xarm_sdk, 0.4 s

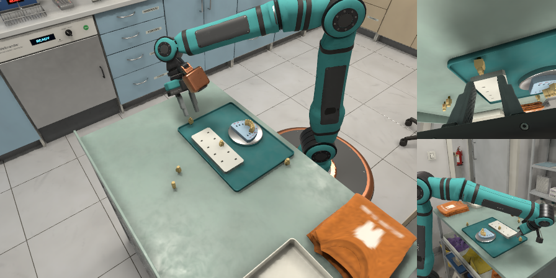R 520 -320 67, 13 60 -79, -98 21 -1, 33. Camera 1004 286 732, -47 -50 -72, -72 69 -1
arm.set_servo_cartesian([520.3, -320.4, 66.6, -179.5, 38.2, -101.6])
arm.set_gripper_position(253)

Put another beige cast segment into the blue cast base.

arm.set_servo_cartesian([524.3, -325.0, 62.1, -180.0, 38.0, -99.7])
